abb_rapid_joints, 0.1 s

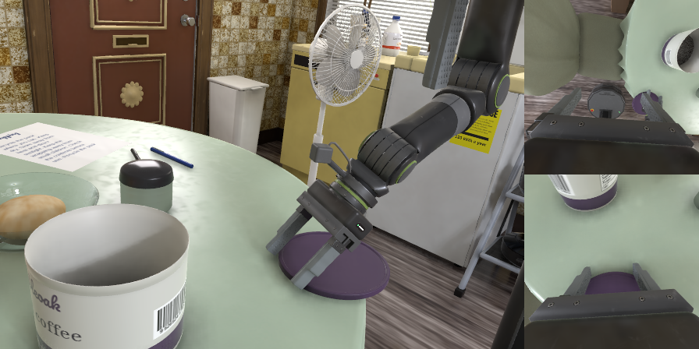R joints -6 -2 84 -24 -41 -146, 474 -287 20, 61 -27 -75, -40 -92 0, 77. L joints 61 -15 58 -1 -116 25, 620 -19 344, 0 0 -100, 0 -100 0, 110. Torso joints 857. Camera 928 44 386, -69 -61 -39, -69 72 10
T_ROB_R: MoveAbsJ [-5.8,-1.7,83.9,-24.4,-40.8,-145.7], vmax, fine, tool0;
T_ROB_R: g_MoveTo 76.6;
T_ROB_L: MoveAbsJ [61.3,-15.2,57.7,-1.0,-115.8,25.2], vmax, fine, tool0;
T_ROB_L: g_MoveTo 110.0;
Set_torso [857.3];

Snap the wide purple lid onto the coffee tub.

T_ROB_R: MoveAbsJ [-7.4,-2.0,86.8,-24.4,-39.2,-144.9], vmax, fine, tool0;
T_ROB_R: g_MoveTo 64.6;
T_ROB_L: MoveAbsJ [61.1,-15.3,57.9,-1.1,-115.9,25.2], vmax, fine, tool0;
